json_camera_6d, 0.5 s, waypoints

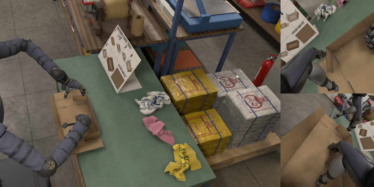R -362 207 1725, -11 66 74, -29 -74 61, 96, tips 15 -14 122, 21 106 124, 4 108 125, -12 107 122, -28 105 102. L -419 15 1830, -18 71 68, -91 14 -39, 96, tips 15 12 123, 20 -104 125, 4 -106 125, -13 -107 122, -28 -104 102. Base. Camera 2270, 11 -69 -72
{"right": {"position": [-0.362, 0.207, 1.725], "rotation": [-0.951, 0.143, -0.274, -0.288, -0.736, 0.613], "gripper": 0.096, "thumb": [0.015, -0.014, 0.122], "index": [0.021, 0.106, 0.124], "middle": [0.004, 0.108, 0.125], "ring": [-0.012, 0.107, 0.122], "little": [-0.028, 0.105, 0.102]}, "left": {"position": [-0.419, 0.015, 1.830], "rotation": [0.375, 0.694, -0.615, -0.909, 0.142, -0.393], "gripper": 0.096, "thumb": [0.015, 0.012, 0.123], "index": [0.020, -0.104, 0.125], "middle": [0.004, -0.106, 0.125], "ring": [-0.013, -0.107, 0.122], "little": [-0.028, -0.104, 0.102]}, "base": [0.000, 0.000, 0.000]}

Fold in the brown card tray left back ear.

{"right": {"position": [-0.364, 0.220, 1.735], "rotation": [-0.948, 0.134, -0.287, -0.292, -0.725, 0.625], "gripper": 0.090, "thumb": [0.014, 0.001, 0.126], "index": [0.021, 0.107, 0.123], "middle": [0.004, 0.100, 0.128], "ring": [-0.012, 0.106, 0.122], "little": [-0.028, 0.105, 0.102]}, "left": {"position": [-0.404, 0.052, 1.795], "rotation": [0.368, 0.696, -0.617, -0.909, 0.131, -0.396], "gripper": 0.096, "thumb": [0.015, 0.012, 0.123], "index": [0.022, -0.103, 0.125], "middle": [0.004, -0.106, 0.125], "ring": [-0.013, -0.107, 0.122], "little": [-0.028, -0.104, 0.102]}, "base": [0.000, 0.000, -0.001]}
